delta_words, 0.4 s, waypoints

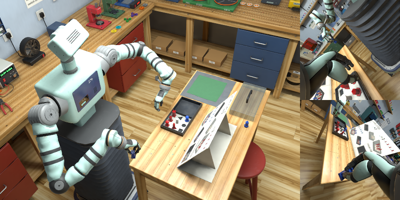R -161 1198 879, 0 100 1, 94 -1 35, 7, tips 12 28 104, 17 44 105, 3 51 106. L -17 1205 1200, 0 100 1, 49 -1 87, 26, tips 12 -20 105, 18 -59 106, 4 -58 105. Base. Camera 1320, -4 69 72, 100 6 0

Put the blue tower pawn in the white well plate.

R right 4 up 1 away 6 tipaway 0 close 7t499505499i500499500m500495498 L right 4 down 3 away 6 tipaway 0 open 1t500500500i500500500m500500500 B507594500
